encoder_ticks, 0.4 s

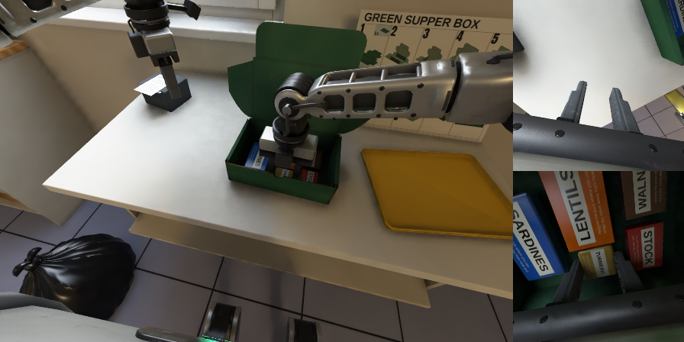R joints 93 10 -109 86 -85 72 -98, 438 2 26, 0 0 -100, -13 -99 0, 44. L joints 97 44 -87 78 94 -99 -19, 520 273 181, 0 0 -100, -80 -60 0, 34. Torso joints 359. Base. Camera 115 13 427, 63 11 -77, 17 -99 0
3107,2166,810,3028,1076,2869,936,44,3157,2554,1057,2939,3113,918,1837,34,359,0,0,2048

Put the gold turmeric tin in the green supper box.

3140,2176,835,3041,1103,2902,932,59,3172,2529,1086,2893,3134,907,1736,40,359,0,0,2048
